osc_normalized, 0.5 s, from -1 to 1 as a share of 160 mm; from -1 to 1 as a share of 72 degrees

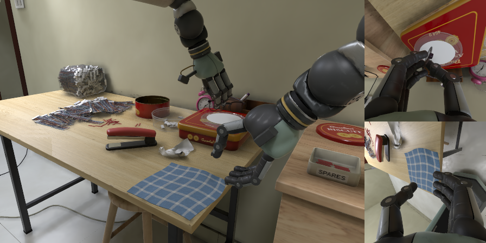R 504 -14 84, -1 64 -77, 0 -77 -64, 33, tips 0 -26 145, 23 25 147, 0 25 147, -23 25 147. L 757 128 134, 32 -30 -90, 48 87 -12, 0, tips 0 9 145, 23 -4 146, 0 -8 147, -23 1 144. Camera 105 -171 314, 79 52 -33, 56 -83 2

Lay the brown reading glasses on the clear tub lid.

[0.000, 0.002, 0.000, 0.000, 0.000, 0.000, 0.47, 0.000, 0.000, 0.000, 0.000, 0.000, 0.000, 0.000, 0.000, 0.000, 0.000, 0.000, 0.000, 0.036, 0.017, -0.116, -0.116, 0.001, 0.016, 1.00, 0.000, 0.000, 0.000, 0.000, 0.000, 0.000, 0.000, 0.000, 0.000, 0.000, 0.000, 0.000]
